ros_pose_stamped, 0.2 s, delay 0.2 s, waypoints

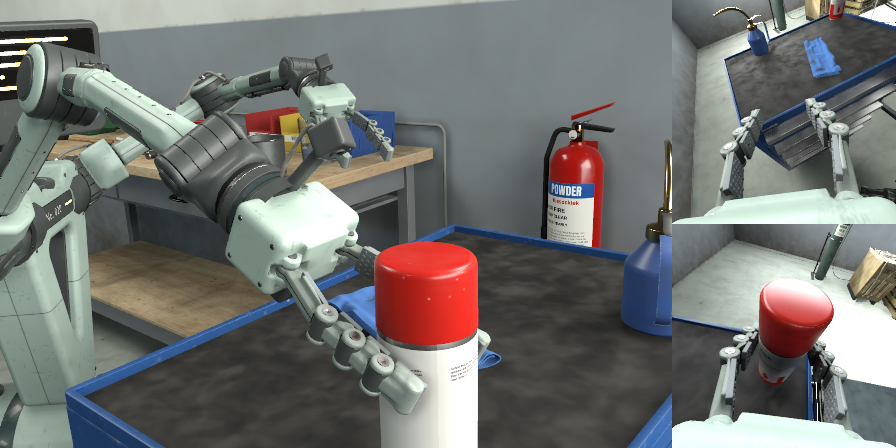R 643 -793 122, 63 -61 -47, -70 -72 0, 64. L 656 -122 140, 38 -78 -50, -90 -44 0, 65. Camera 576 -1196 331, 3 96 -27, 100 -4 -6
right_pose: {position: {x: 0.6432, y: -0.7927, z: 0.1224}, orientation: {x: 0.795, y: -0.323, z: 0.476, w: 0.192}}
right_gripper: {position: 0.0637}
left_pose: {position: {x: 0.6560, y: -0.1217, z: 0.1405}, orientation: {x: 0.734, y: -0.459, z: 0.424, w: 0.266}}
left_gripper: {position: 0.0651}

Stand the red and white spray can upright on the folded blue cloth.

right_pose: {position: {x: 0.6420, y: -0.7625, z: 0.1475}, orientation: {x: 0.795, y: -0.327, z: 0.473, w: 0.193}}
right_gripper: {position: 0.0461}
left_pose: {position: {x: 0.6558, y: -0.1212, z: 0.1406}, orientation: {x: 0.734, y: -0.459, z: 0.425, w: 0.266}}
